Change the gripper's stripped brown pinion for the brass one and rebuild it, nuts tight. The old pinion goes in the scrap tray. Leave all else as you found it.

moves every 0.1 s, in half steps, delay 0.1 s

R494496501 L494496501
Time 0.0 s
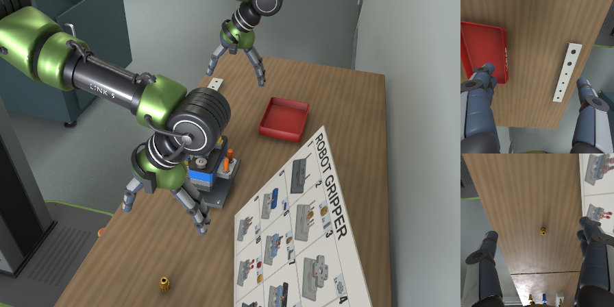C541 R476638367500600500596500474126t500425646i512574647m488574647e415552389 L511638490500600500404499527126t500575645i512426647m488426647e449549503

hold
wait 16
R496498502
R500500503502494494500 L499494492498506496500
R505502503504488491500 L504492481496514492500
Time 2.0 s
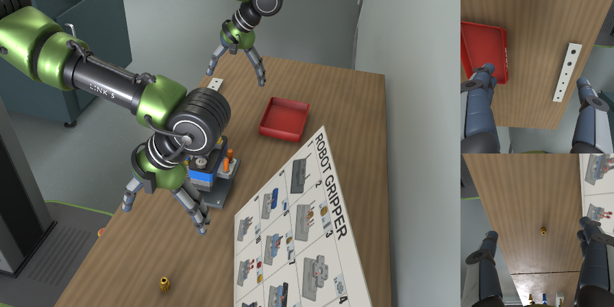C541 R476638367500600500596500474126t500425646i512574647m488574647e415552389 L511638490500600500404499527126t500575645i512426647m488426647e449549503

R512506504507478483500 L517490465493522483500
R519510504507472476500 L528490454490526476500
R523510506508466471500 L528488446490532473500
R519508508507464473500 L523482443492536477500
R507504510508462479500 L512476442494540481500
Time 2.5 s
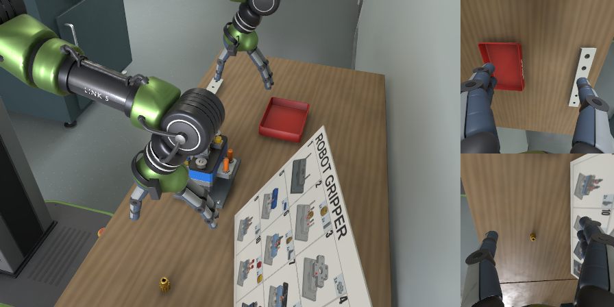C541 R480640368513599505599488490126t500425646i512574647m488574647e412557390 L516637481512599494410513542126t500575645i512426647m488426647e445553500

R498502513510460483500 L505472440493542485500
R494500513507460483500 L497472442495542487500
R495498511505460482500 L494472442495542489500
R496498509504460481500 L488474445497542490500
R496498509503460482500 L485474445499542492500
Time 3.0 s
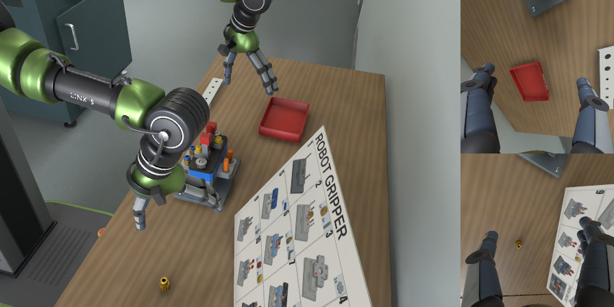C541 R482641370524595517594472519126t500425646i512574647m488574647e404564392 L518631468520597484430525567126t500575645i512426647m488426647e439558496

R493496507502460484500 L478476448500542493500
R493494507502460484500 L474476447502544494500
R489494505500462486500 L471478450502544494500
R487494505498462486500 L467480453503544495500
R484492506498462486500 L463482455504542498500
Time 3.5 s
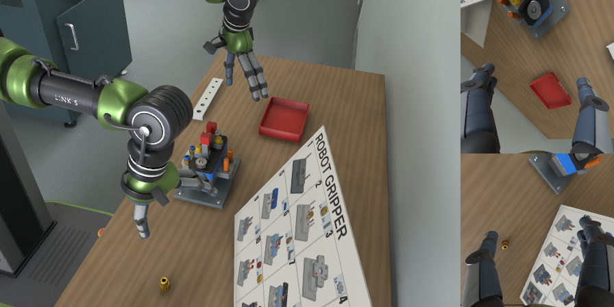C541 R481640372529591528578460548126t500425646i512574647m488574647e396570395 L513626454518596477461528587126t500575645i512426647m488426647e431563491

R482492505496462488500 L461482455506542499500
R482492502495464489500 L458484458506544499500
R479492502494464491500 L456486459507544500500
R479490502494464491500 L452490464509544501500
R476492503493462490500 L447492468509544501500
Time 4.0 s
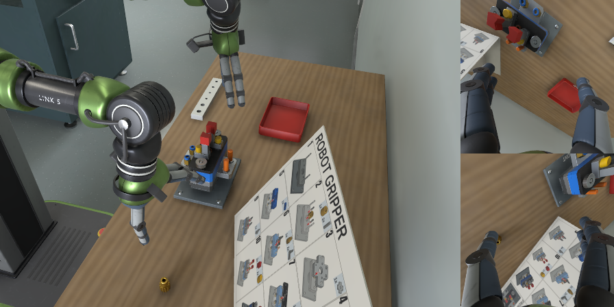C541 R477639372528590534559456567126t500425646i512574647m488574647e391574396 L505622445512596476489525596126t500575645i512426647m488426647e427565488

R474492502491462491500 L445494471510544502500
R473492500490462493500 L442496474510544502500
R473490500489462495500 L440496475512544504500
R472490498487462494500 L440496477513544502500
R469488495487462494500 L447498478513544499500
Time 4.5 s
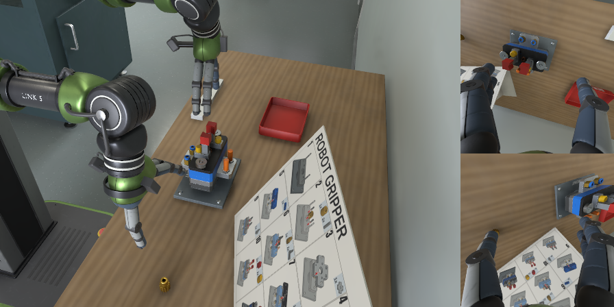C541 R471637372523591535531459586126t500425646i512574647m488574647e382579399 L491621438502599483526516595126t500575645i512426647m488426647e417569485

R466484493486462495500 L452498478511544498500
R464484492485462497500 L456500479510544497500
R463484491484460498500 L458500480511542495500
R461482490481460499500 L458500483512542496500
R459482488481460499500 L459500486512540496500
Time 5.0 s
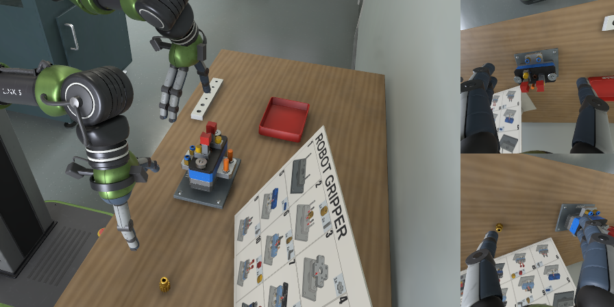C541 R464635370516594531505467594126t500425646i512574647m488574647e376582401 L482621433499600491554508584126t500575645i512426647m488426647e411572484

R459480486478462499500 L464498489512536496500
R459478481477462501500 L472500495510526497500
R458476483476462503500 L484498498504516498500
R458474480476462503500
R456472479475462504500 L498500503500502500500
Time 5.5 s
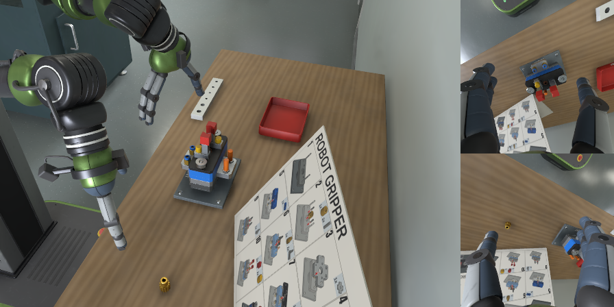C541 R455630366508598519476483596126t500425646i512574647m488574647e367584405 L475621431501600500573500568126t500575645i512426647m488426647e405575484

R457470477474464506500
R465472480477470505500
R473478486482478505500
R483486493 L499498502
hold
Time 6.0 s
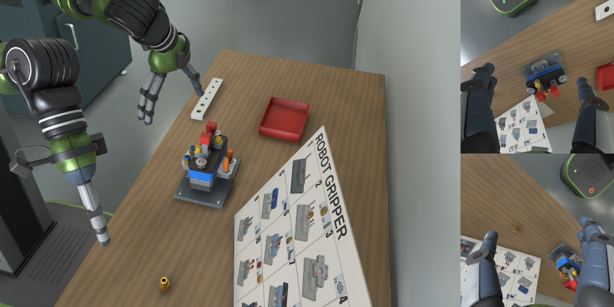C541 R446624361501600501451499587126t500425646i512574647m488574647e359586408 L474621431501600500574500568126t500575645i512426647m488426647e405575484

hold
hold
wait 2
R498498503 L495498504
R497496505
L497498505
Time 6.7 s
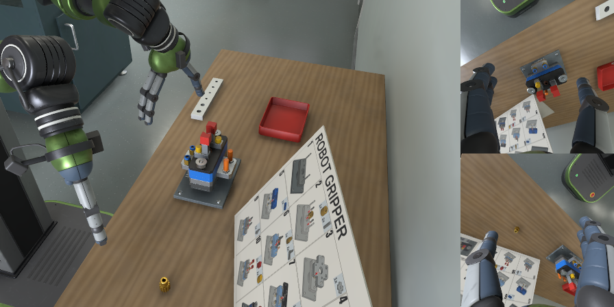C541 R446624361500600501451500587126t500425646i512574647m488574647e358586408 L474621431501600500574500568126t500575645i512426647m488426647e405575485

hold
hold
L499498502
hold
B503500499
B513500497
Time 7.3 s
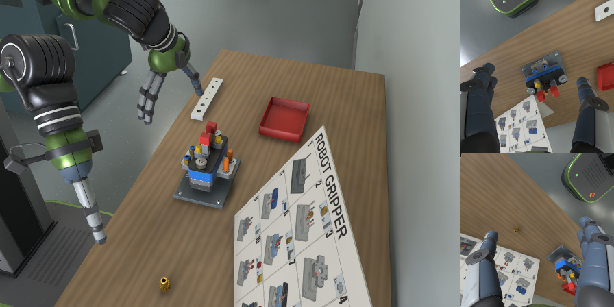C541 R446624361501600501451500587126t500425646i512574647m488574647e359586408 L474621431501600500574500568126t500575645i512426647m488426647e406575484

B526500495
B537499494
B541499493
B539499493
B531499494
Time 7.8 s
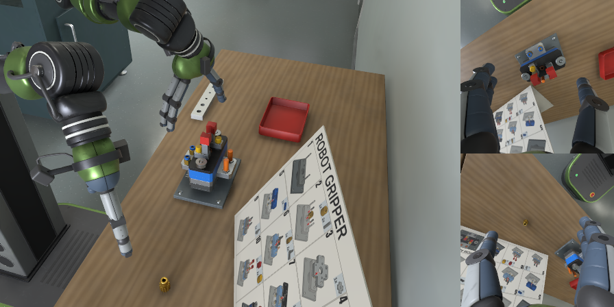C541 R462624353500600501453499588126t500425646i512574647m488574647e375586402 L492622423500600500575500566126t500575645i512426647m488426647e423575478

B519499496
hold
hold
hold
hold
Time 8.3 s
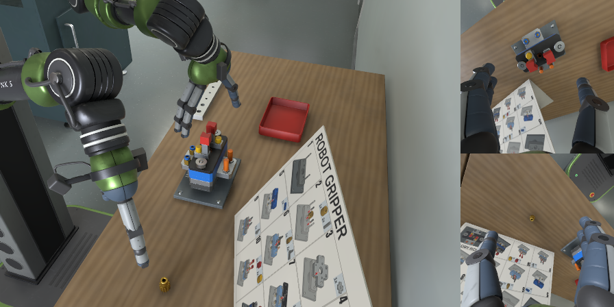C541 R463623351501600501453500589126t500425646i512574647m488574647e377586401 L493621421501600500576499565126t500575645i512426647m488426647e427575476

hold
hold
hold
hold
hold
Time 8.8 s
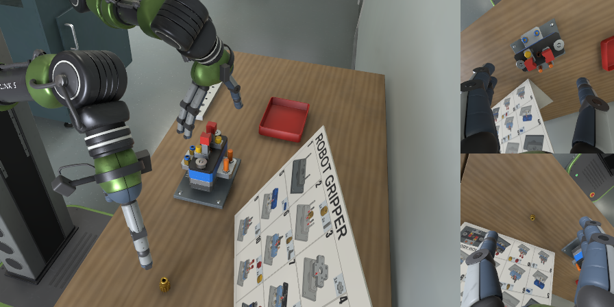C541 R465624351500600501453499588126t500425646i512574647m488574647e379586401 L496622420500600500576500565126t500575645i512426647m488426647e428575476

hold
hold
hold
L501518498t500496500i500502500m500502500
L496536495t500491503i500507502m500507502
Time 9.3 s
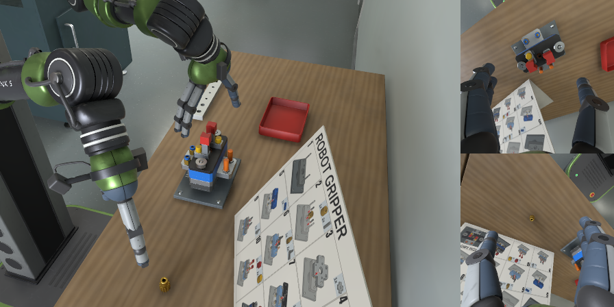C541 R464624351500600501453499588126t500425646i512574647m488574647e378586401 L495622420501600500576500565126t500574646i512426647m488426647e428575476

L493560495t500497500i500503500m500503500
L491574499500498500500t500496500i500504500m500504500
L494580501i500503499m500503499
L497578500t500497499i500503499m500503499
L500562500t500494501i500504501m500504501
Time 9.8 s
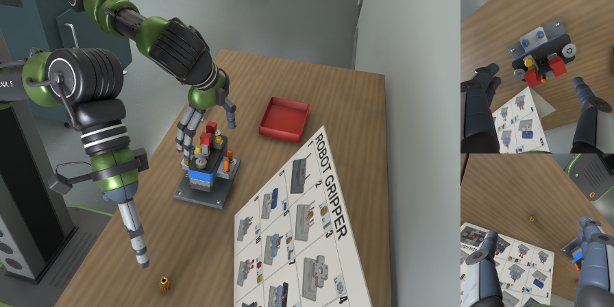C541 R464624351501600501453500588126t500425646i512574647m488574647e378586401 L494638419500600500575500566117t500567646i512433647m488433647e428575475

L499546504t500484503i500512503m500512503
L495524521t500497501i500503501m500503501
L492510539t500504499i500498499m500498499
L505500538t500509497
L522498521t500506498
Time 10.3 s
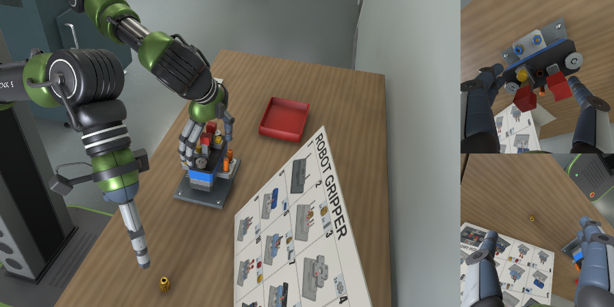C541 R464624351501600501453499588126t500425646i512574647m488574647e378586401 L494644423500600500575500566108t500563647i512437648m488437648e427576477

L536496494
L541498473
L547496457m500504501
L545498453m500510503
L522498455m500511503
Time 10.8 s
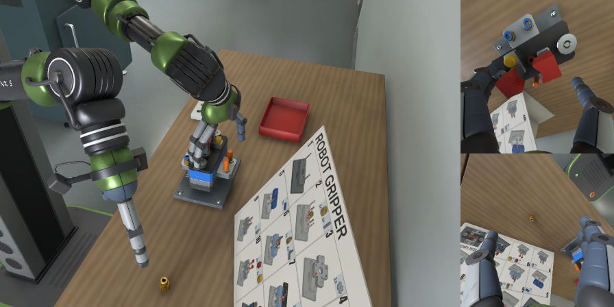C541 R464624351501600501453500588126t500425646i512574647m488574647e378586401 L502644418499600500576500565121t500567646i512426644m488431646e434570471

L497496463i500510503m500505501
L458498500i500510503m500501500
L433498539i500504501m500499500
L438498564i500501500m500498500
L463498562i500499500
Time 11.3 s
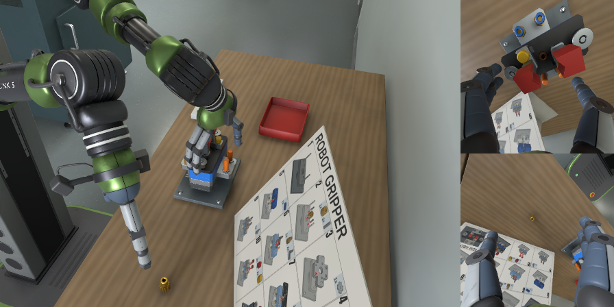C541 R464624351501600501453499588126t500425646i512574647m488574647e378586401 L495644419500600500575500566114t500567646i512436647m488435647e428574475

L499498543
L523500519
L536500491
L540500472
L544498458m500505501
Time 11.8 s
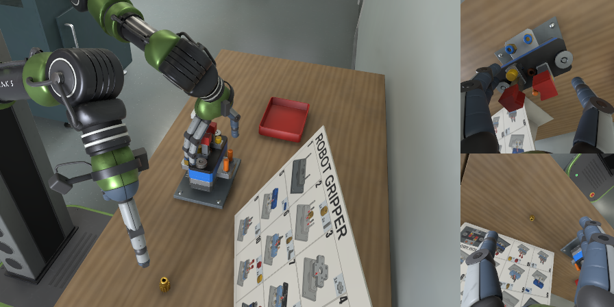C541 R464624351500600501453499588126t500425646i512574647m488574647e378586401 L497644424500600500576500565118t500567646i512435647m488427645e428575477

L542498454m500511503
L522498455i500502500m500512503
L497496463i500509502m500505501
L458498500i500509502m500500501
L433498539i500503501m500498500
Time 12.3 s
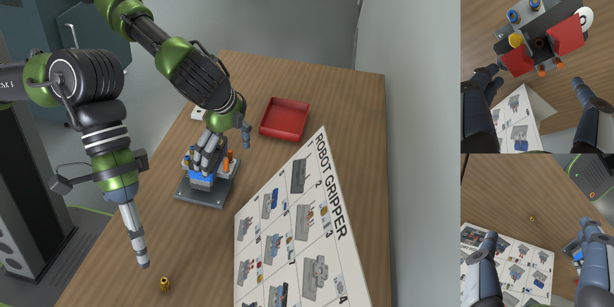C541 R465624351500600501453499588126t500425646i512574647m488574647e378586401 L501645414500600500575500566114t500567646i512435646m488437647e434568468

L439498562i500500501
L462496564i500499500
L497496547
L521498522
L537500492
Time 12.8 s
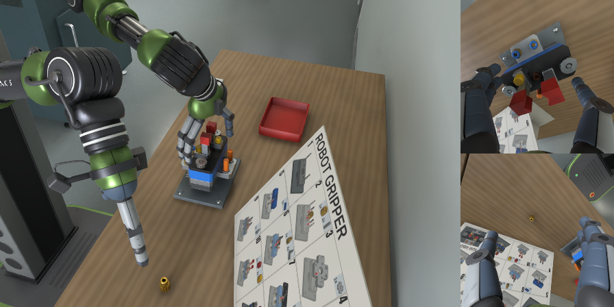C541 R464623351501600501453500588126t500425646i512574647m488574647e378586401 L495644425500600500575500566114t500567646i512435647m488435647e427576479

L542500471
L547496455
L546496449m500510503
L523496453i500501500m500511503
L493496461i500508502m500505501
